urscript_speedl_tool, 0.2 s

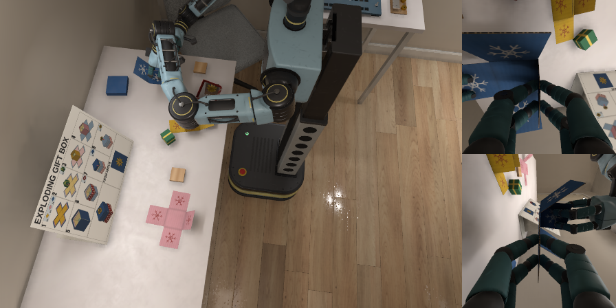R -244 1173 889, -39 7 -92, -1 -100 -7, 0, tips 18 -6 131, 19 6 130, -19 4 130, -19 -7 130. L -260 1126 767, -26 96 -13, -11 -17 -98, 0, tips 19 5 130, 19 -6 131, -19 -6 130, -19 5 131. Base. Camera 2118, 2 93 37, 100 -2 0

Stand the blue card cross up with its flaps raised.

speedl(in_tool([0.000, 0.000, 0.000, 0.00, 0.00, 0.00]), a=5) # right
rq_move(255) # right
set_thumb([0.000, 0.000, 0.000]) # right
set_index([0.000, 0.000, 0.000]) # right
set_middle([0.000, 0.000, 0.000]) # right
set_ring([0.000, 0.000, 0.000]) # right
speedl(in_tool([-0.004, 0.037, 0.001, 0.59, 0.01, -0.17]), a=5) # left
rq_move(255) # left
set_thumb([0.000, 0.000, 0.000]) # left
set_index([0.000, 0.000, 0.000]) # left
set_middle([0.000, 0.000, 0.000]) # left
set_ring([0.000, 0.000, 0.000]) # left
set_base([0.000, 0.000, 0.00])
